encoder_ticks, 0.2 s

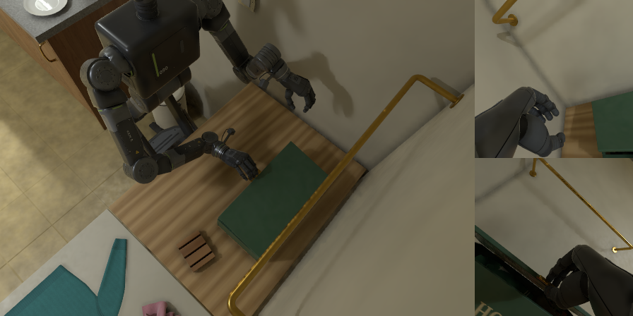R joints 39 19 -94 88 -63 -81 107, 494 -11 905, 89 0 -46, 46 8 88, 2, tips 15 34 124, 21 51 125, 4 50 125, -12 49 121, -28 49 109. L joints 28 14 -12 130 -5 -103 33, 479 227 1094, 34 0 -94, -88 -34 -32, 30, tips 15 -24 124, 21 -69 126, 4 -69 125, -13 -70 122, -27 -71 110. Torso joints 381. Base. Camera 692 -449 2052, -23 35 -91, 75 66 7
2492,2261,982,3048,1331,1131,3260,2,15,34,124,21,51,125,4,50,125,-12,49,121,-28,49,109,2367,2208,1909,3522,1994,872,2419,30,15,-24,124,21,-69,126,4,-69,125,-13,-70,122,-27,-71,110,381,0,0,2048

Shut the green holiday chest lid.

2493,2254,965,3027,1326,1120,3282,0,14,47,120,21,47,124,4,47,123,-12,48,120,-28,49,109,2367,2208,1909,3522,1994,872,2419,30,15,-24,124,21,-69,125,4,-69,125,-13,-70,122,-27,-72,110,381,0,0,2048
